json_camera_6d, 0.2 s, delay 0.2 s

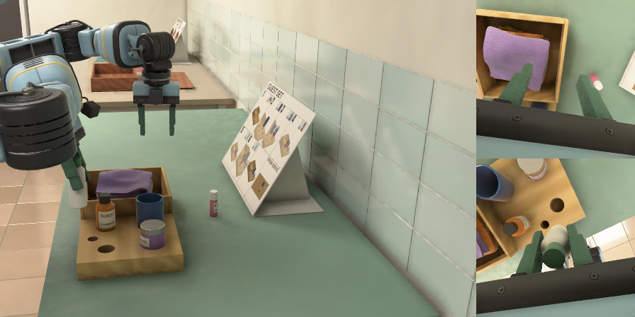R -313 43 1085, 27 91 30, -5 33 -94, 32. L -203 -71 1379, -3 94 33, 100 0 9, 61. Base. Camera 1391, 2 -95 -33
{"right": {"position": [-0.313, 0.043, 1.085], "rotation": [0.960, -0.245, -0.132, -0.047, 0.326, -0.944], "gripper": 0.032}, "left": {"position": [-0.203, -0.071, 1.379], "rotation": [-0.085, -0.332, 0.940, 0.996, 0.003, 0.091], "gripper": 0.061}, "base": [0.000, 0.000, 0.000]}

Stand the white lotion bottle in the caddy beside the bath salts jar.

{"right": {"position": [-0.274, 0.062, 1.087], "rotation": [0.960, -0.246, -0.132, -0.047, 0.325, -0.945], "gripper": 0.022}, "left": {"position": [-0.203, -0.071, 1.379], "rotation": [-0.085, -0.331, 0.940, 0.996, 0.003, 0.091], "gripper": 0.061}, "base": [0.000, 0.000, 0.000]}
